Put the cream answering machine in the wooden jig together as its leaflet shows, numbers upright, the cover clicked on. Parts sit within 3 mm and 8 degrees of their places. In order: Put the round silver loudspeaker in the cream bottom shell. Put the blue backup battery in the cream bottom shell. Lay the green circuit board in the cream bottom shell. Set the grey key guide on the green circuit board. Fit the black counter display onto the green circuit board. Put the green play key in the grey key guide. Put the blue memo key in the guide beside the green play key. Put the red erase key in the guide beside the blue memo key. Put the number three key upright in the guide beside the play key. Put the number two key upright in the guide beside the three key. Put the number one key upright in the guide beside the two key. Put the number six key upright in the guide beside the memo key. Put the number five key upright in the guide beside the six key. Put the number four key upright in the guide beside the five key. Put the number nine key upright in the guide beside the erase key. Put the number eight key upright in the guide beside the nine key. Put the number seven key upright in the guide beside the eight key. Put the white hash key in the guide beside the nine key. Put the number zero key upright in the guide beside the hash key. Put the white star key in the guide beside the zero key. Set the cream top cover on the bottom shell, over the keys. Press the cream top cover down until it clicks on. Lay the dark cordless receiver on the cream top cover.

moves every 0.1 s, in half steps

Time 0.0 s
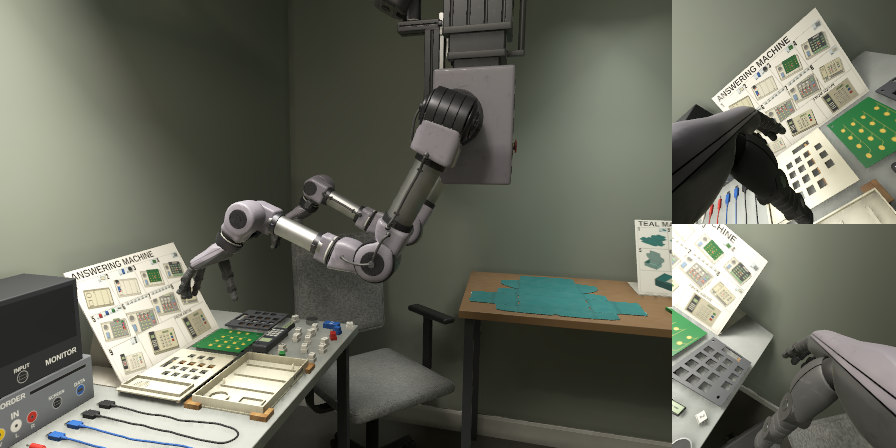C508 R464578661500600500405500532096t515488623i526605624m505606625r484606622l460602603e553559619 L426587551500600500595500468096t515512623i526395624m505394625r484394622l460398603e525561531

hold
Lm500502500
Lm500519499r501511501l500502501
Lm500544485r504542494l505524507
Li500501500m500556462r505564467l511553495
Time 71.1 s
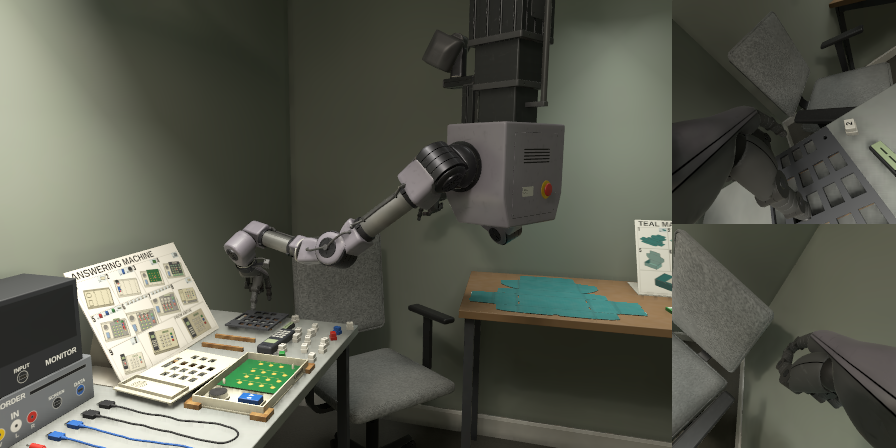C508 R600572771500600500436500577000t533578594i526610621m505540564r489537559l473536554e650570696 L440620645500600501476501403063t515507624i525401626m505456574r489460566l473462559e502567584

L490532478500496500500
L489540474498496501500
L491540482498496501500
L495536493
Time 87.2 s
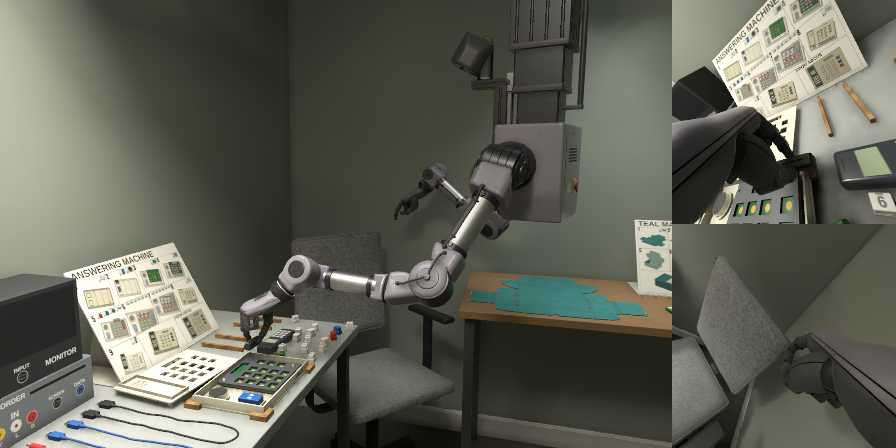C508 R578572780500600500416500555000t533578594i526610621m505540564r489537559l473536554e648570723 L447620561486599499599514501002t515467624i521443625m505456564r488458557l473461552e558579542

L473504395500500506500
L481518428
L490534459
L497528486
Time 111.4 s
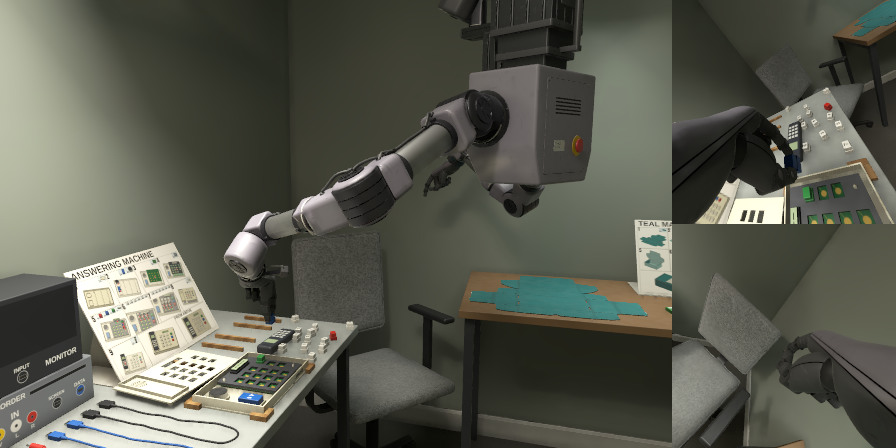C508 R602545744500600500434500575000t533578594i526610621m505540564r489537559l473536554e653543671 L460601553505599515497516401006t515468624i522439626m505456566r488459559l473461553e515523481

L499548498
L499548498
L499548498
L499548498
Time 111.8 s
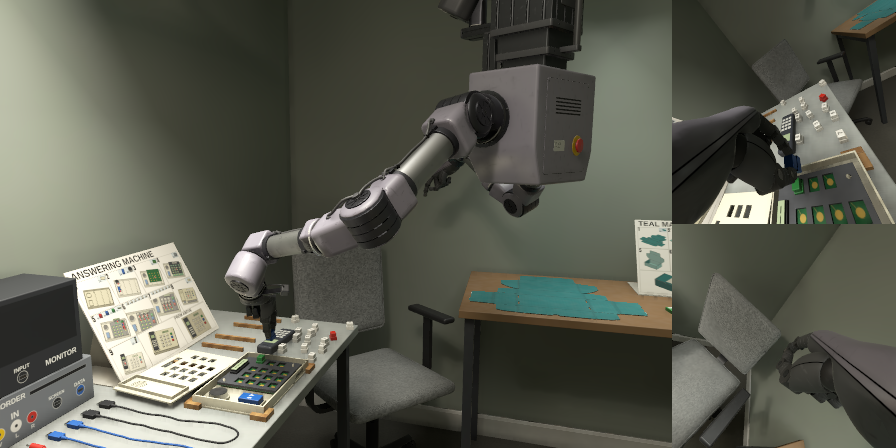C508 R602545744500600500434500575000t533578594i526610621m505540564r489537559l473536554e653543671 L460612553505599515497516401006t515468624i522439626m505456566r488459559l473461553e518534487

L500546500
L500546500499498498500
L502544499
L501540497
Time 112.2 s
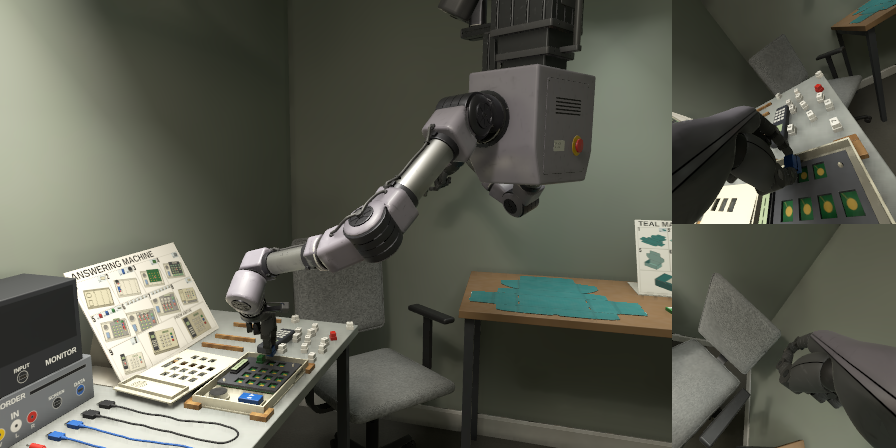C508 R602545744500600500434500575000t533578594i526610621m505540564r489537559l473536554e653543671 L460622552506599515498516401006t515468624i522439626m505456566r488459559l473461553e520541494

L499528498
L500516500
L499508498
L499504496
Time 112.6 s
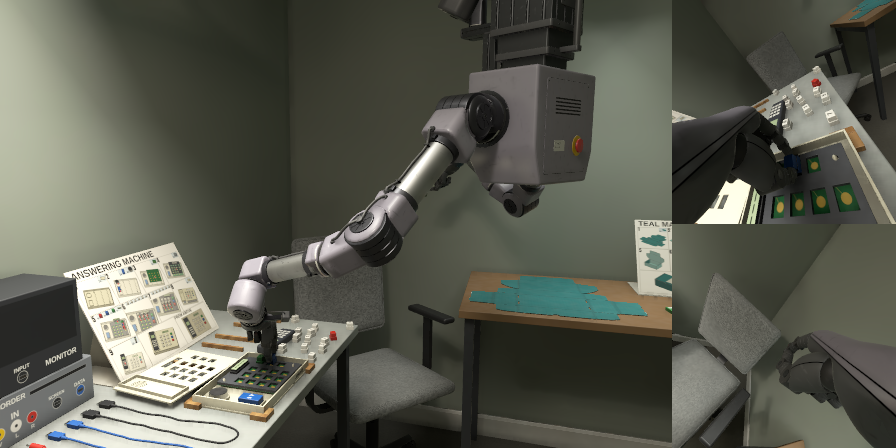C508 R602545744500600500434500575000t533578594i526610621m505540564r489537559l473536554e653543671 L460626552506599515498515401006t515468624i522439626m505456566r488459559l473461553e520543498

L499504498
L500504500t501495499i499505499
Lt501498500i500502500
Lt500501500i500500499
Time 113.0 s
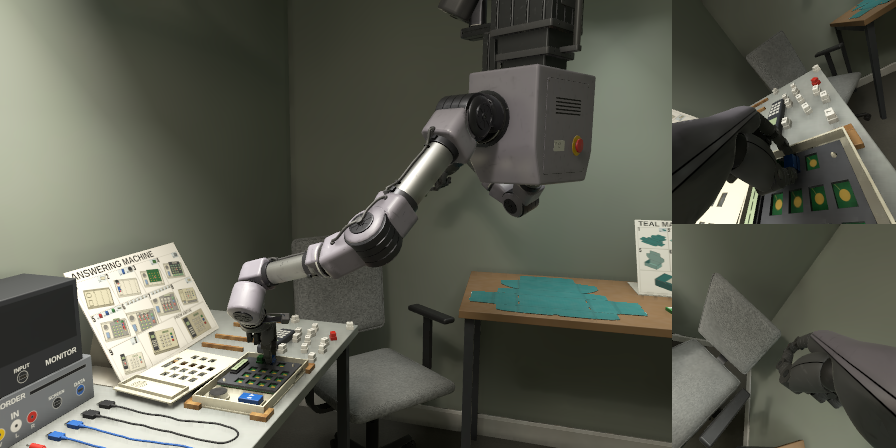C508 R602545744500600500434500575000t533578594i526610621m505540564r489537559l473536554e653543671 L460627552506599515498515401006t515468624i522439626m505456566r488459559l473461553e520544498

Li500499500
Lt500501500
Lt500501500i500499500
Lt500503500i500497500
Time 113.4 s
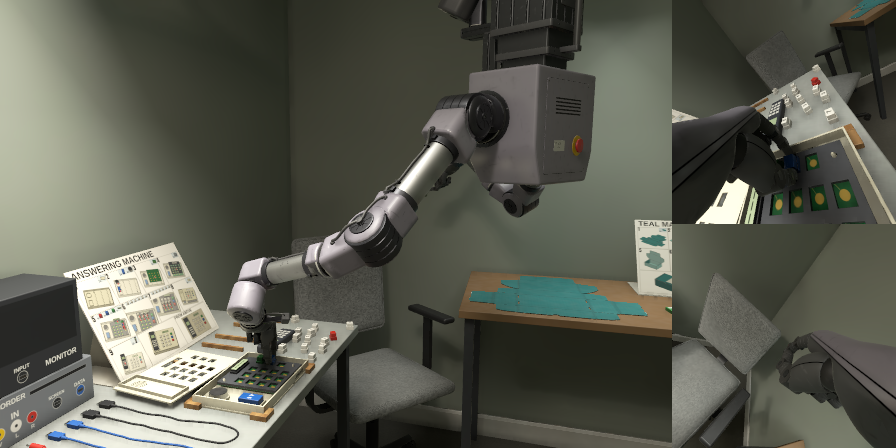C508 R602545744500600500434500575000t533578594i526610621m505540564r489537559l473536554e653543671 L460627552506599515498515401008t515470625i522437626m505456566r488459559l473461553e520544498

Lt500504500i500496500
Lt500503500m500500502r500500502l500500501
Lm500501505r500501504l500501503
Lm500500506r500501505l500501504
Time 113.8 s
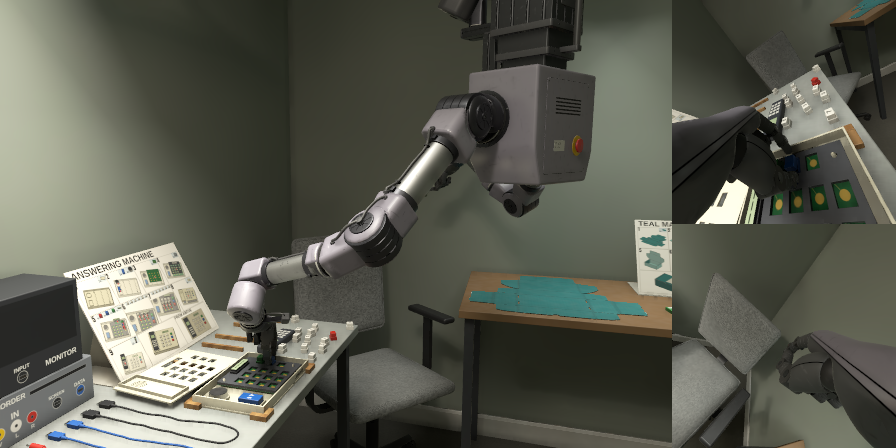C508 R602545744500600500434500575000t533578594i526610621m505540564r489537559l473536554e653543671 L460626552506599515498515401014t515473625i522433626m505456568r488459560l473462554e520544498

Lm500501505r500501505l500501504
Lm500500503l500500503
L499492498m500500502r500500502
L499486498r500500501l500500501
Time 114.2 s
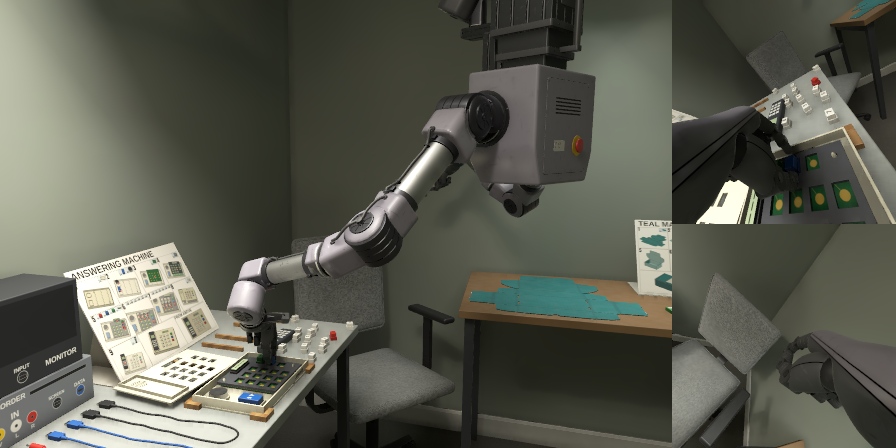C508 R602545744500600500434500575000t533578594i526610621m505540564r489537559l473536554e653543671 L460626552506599515498515401014t515473625i522433626m505456573r489460565l473462559e520543498

L499480498m500500501
L499482498
L499488498
hold
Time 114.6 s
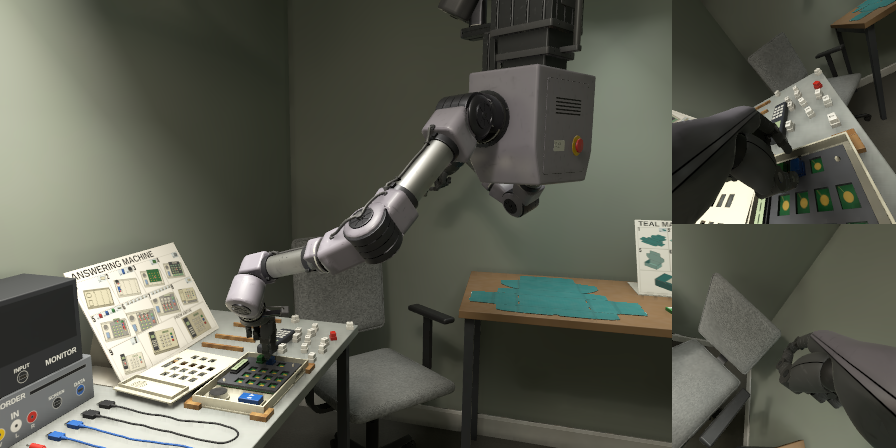C508 R602545744500600500434500575000t533578594i526610621m505540564r489537559l473536554e653543671 L460622551506599515498515401014t515473625i522433626m505456574r489460566l473462559e520541495

hold
hold
hold
L513488519498496501500t500501500i500499500
L529480539496490501500
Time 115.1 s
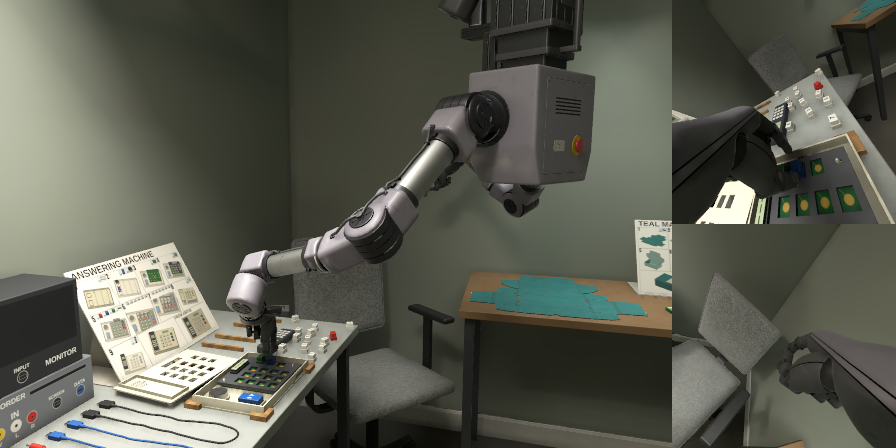C508 R602545744500600500434500575000t533578594i526610621m505540564r489537559l473536554e653543671 L461621553506599515499515401014t515474625i522433626m505456574r489460566l473462559e521541493

L545486562494482502500
L558494581494476502500
L563500588494474502500
L564500590494474502500
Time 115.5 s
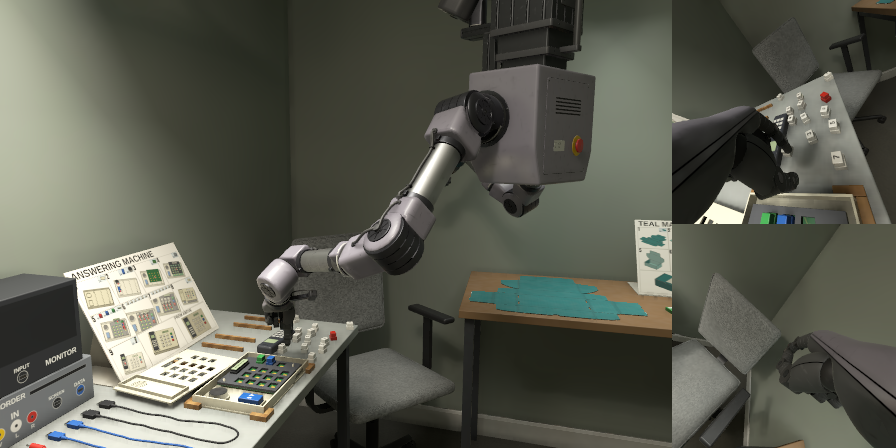C508 R602545744500600500434500575000t533578594i526610621m505540564r489537559l473536554e653543671 L472620568503599510514510402015t515474625i522432626m505456574r489460566l473462559e532548491

L563500588494474502500
L560498587494474502500
L560498587492474501500
L561500589492474501500
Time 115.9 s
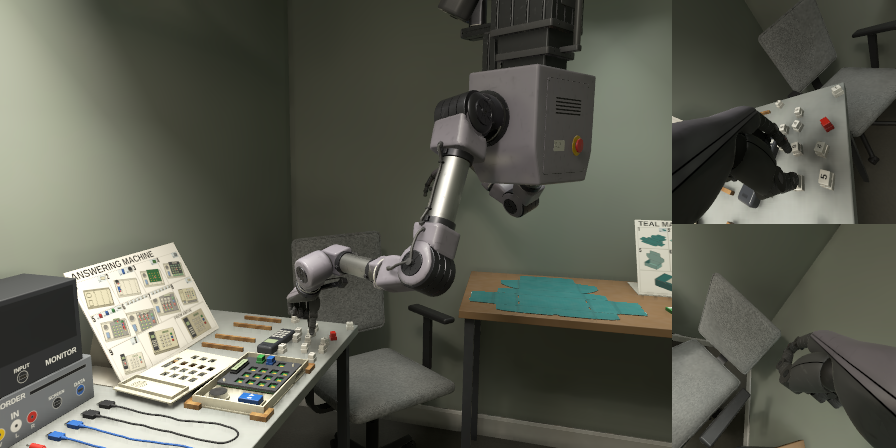C508 R602545744500600500434500575000t533578594i526610621m505540564r489537559l473536554e653543671 L485619587500600506533506406015t515474625i522432626m505456574r489460566l473462559e550563506

L560502585492476501500
L557504584492476501500
L543520561494482500500
L527532539496488499500
